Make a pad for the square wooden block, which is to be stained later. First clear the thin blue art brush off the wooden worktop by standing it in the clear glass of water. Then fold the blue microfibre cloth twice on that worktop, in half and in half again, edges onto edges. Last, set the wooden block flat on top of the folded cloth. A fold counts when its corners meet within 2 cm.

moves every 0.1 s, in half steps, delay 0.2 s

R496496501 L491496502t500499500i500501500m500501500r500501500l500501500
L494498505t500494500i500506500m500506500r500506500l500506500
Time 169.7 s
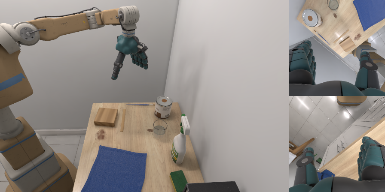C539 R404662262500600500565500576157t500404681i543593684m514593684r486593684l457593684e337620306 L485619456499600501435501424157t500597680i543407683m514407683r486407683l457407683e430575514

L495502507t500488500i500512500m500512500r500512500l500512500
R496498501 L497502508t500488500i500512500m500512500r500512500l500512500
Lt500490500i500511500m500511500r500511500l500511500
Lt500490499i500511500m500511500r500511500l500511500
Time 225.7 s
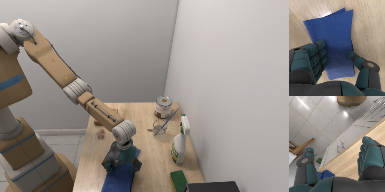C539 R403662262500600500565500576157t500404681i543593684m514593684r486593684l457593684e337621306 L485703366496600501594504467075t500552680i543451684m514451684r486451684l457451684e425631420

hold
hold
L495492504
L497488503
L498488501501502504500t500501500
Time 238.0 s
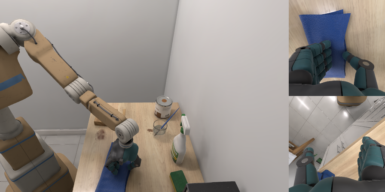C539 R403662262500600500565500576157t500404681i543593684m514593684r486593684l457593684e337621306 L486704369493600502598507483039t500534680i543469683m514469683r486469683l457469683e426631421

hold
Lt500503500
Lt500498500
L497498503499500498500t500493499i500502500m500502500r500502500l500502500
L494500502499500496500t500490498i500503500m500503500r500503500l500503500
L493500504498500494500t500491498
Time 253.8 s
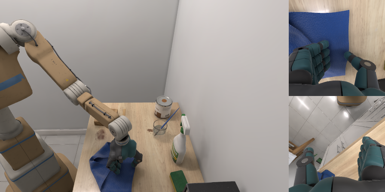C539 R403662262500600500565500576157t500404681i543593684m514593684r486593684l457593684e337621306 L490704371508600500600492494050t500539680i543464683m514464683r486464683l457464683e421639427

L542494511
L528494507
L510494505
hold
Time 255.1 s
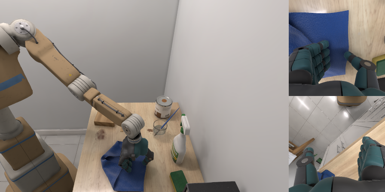C539 R403662263500600500565500576157t500404681i543593684m514593684r486593684l457593684e337621306 L502703373509600499599491494050t500539680i543463684m514463684r486463684l457463684e429629424

L476498506t500505500i500496500m500496500r500496500l500496500
L473496505500500503500t500505500i500496500m500496500r500496500l500496500
L471498507501500504500t500505500i500496500m500496500r500496500l500496500
L473496505t500506500i500495500m500495500r500495500l500495500
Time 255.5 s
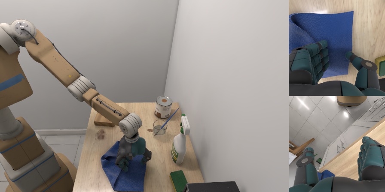C539 R403662263500600500565500576157t500404681i543593684m514593684r486593684l457593684e337621306 L499703374508600499599492494058t500543680i543459683m514459683r486459683l457459683e427633426

L470498505500500503500
L471498504500500503500t500506500i500495500m500495500r500495500l500495500
L470498505
L471496504500500503500t500506500i500494500m500494500r500494500l500494500
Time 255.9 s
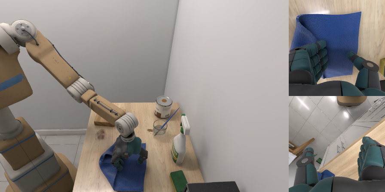C539 R403662263500600500565500576157t500404681i543593684m514593684r486593684l457593684e337621306 L493703375506600499600494494069t500549680i543454683m514454683r486454683l457454683e424637429

L471496507i500496500m500496500r500496500l500496500
L476496506t500506500i500494500m500494500r500494500l500494500
L478496506i500497500m500497500r500497500l500497500
L481496503t500507500i500494500m500494500r500494500l500494500
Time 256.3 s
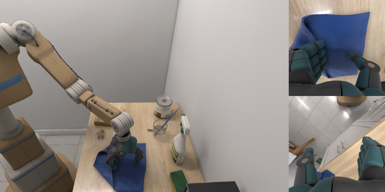C539 R403662263500600500565500576157t500404681i543593684m514593684r486593684l457593684e337621306 L488703375504600499600496494078t500553680i543449683m514449683r486449683l457449683e421641431

L486496502t500505500i500496500m500496500r500496500l500496500
hold
hold
hold
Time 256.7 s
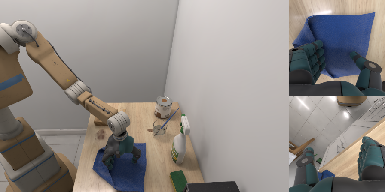C539 R403662263500600500565500576157t500404681i543593684m514593684r486593684l457593684e337621306 L484703376504600499600496494089t500559680i543444683m514444683r486444683l457444683e419643432

L483496505t500502500i500498500m500498500r500498500l500498500
L467496508t500504500i500496500m500496500r500496500l500496500
L457498509
L459496504i500498500m500498500r500498500l500498500
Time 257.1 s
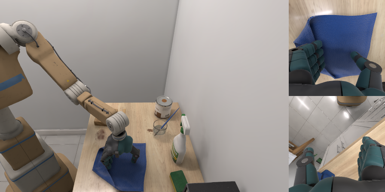C539 R403662263500600500565500576157t500404681i543593684m514593684r486593684l457593684e337621306 L481703376504600500600496494094t500561680i543442683m514442683r486442683l457442683e418644433

L464496489
L469496477
L474496470
L477496467
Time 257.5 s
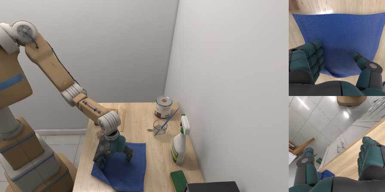C539 R403662263500600500565500576157t500404681i543593684m514593684r486593684l457593684e337621306 L474703376504600499600496494099t500564680i543439683m514439683r486439683l457439683e413649434

L481496466
L481496466
L484496466
L484496464
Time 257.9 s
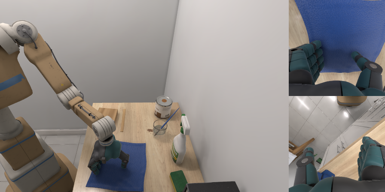C539 R403662263500600500565500576157t500404681i543593684m514593684r486593684l457593684e337621306 L470703368504600500600496494099t500564680i543439683m514439683r486439683l457439683e410649428

L485496468
L485496474
L491496484
hold
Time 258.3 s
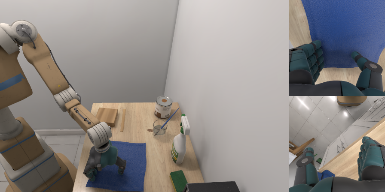C539 R403662262500600500565500576157t500404681i543593684m514593684r486593684l457593684e337621306 L467703360504600500600496494099t500564680i543439683m514439683r486439683l457439683e408647422

hold
hold
hold
L494480508t500497500i500503500m500503500r500503500l500503500
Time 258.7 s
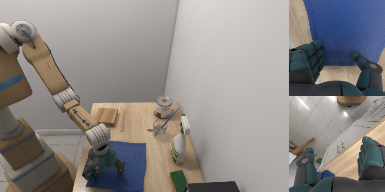C539 R403662263500600500565500576157t500404681i543593684m514593684r486593684l457593684e337621306 L466703358504600500600496494099t500564680i543439683m514439683r486439683l457439683e408646420

L490464516t500492500i500508500m500508500r500508500l500508500
L481464536499500496500t500488500i500512500m500512500r500512500l500512500
L471474555496500493500t500488500i500512500m500512500r500512500l500512500
L463484564495500491500t500488500i500512500m500512500r500512500l500512500
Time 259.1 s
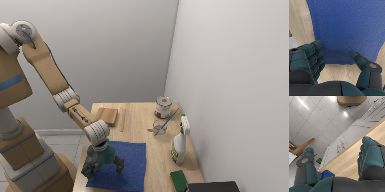C539 R403662262500600500565500576157t500404681i543593684m514593684r486593684l457593684e337621306 L465698360505600499600495494091t500560680i543444684m514444684r486444684l457444684e408647421

L465490563496500493500t500499500i500501500m500501500r500501500l500501500
L471496549496500495500t500493500i500502500m500502500r500502500l500502500
L481498533497500497500t500498500i500502500m500502500r500502500l500502500
L492498518t500495500i500505500m500505500r500505500l500505500
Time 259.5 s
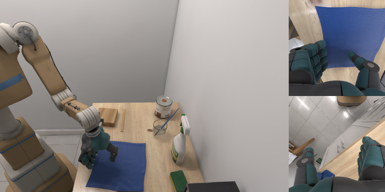C539 R403662263500600500565500576157t500404681i543593684m514593684r486593684l457593684e337621306 L458695373511599495599488494072t500551680i543454684m514454684r486454684l457454684e399657432

Lt500498500i500501500m500501500r500501500l500501500
L497498503t500489498i500504499m500504499r500504499l500504499
Lt500498500i500502500m500502500r500502500l500502500
Lt500495500i500503500m500503500r500503500l500503500
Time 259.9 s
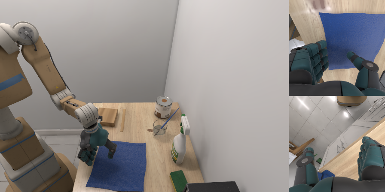C539 R403662262500600500565500576157t500404681i543593684m514593684r486593684l457593684e337621306 L457695376512599494599487494065t500548680i543457684m514457684r486457684l457457684e395659436

Lt500501500i500501500m500501500r500501500l500501500
L498506501503500503500
L500520500507500508500t500501500
L500530500508500509500i500499500m500499500r500499500l500499500
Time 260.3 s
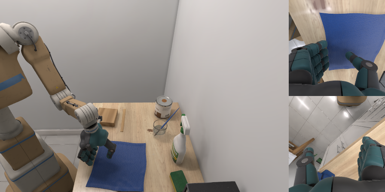C539 R403662263500600500565500576157t500404681i543593684m514593684r486593684l457593684e337621306 L456696376512599495599488494059t500544680i543459683m514459683r486459683l457459683e395659436

L500534500
L498524501501500502500
L497510503
hold
